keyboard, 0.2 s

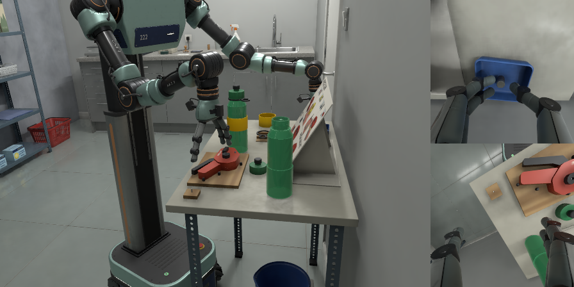R -31 373 945, 0 100 0, 61 0 80, 126, tips 0 -75 146, 12 74 147, -12 74 147. L 430 491 1481, 12 99 -3, 26 -1 97, 24, tips 0 21 145, 12 -20 147, -12 -21 147. Base. Camera 536, -2 36 93, 100 5 0

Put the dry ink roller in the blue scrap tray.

L> a3 r19 w2
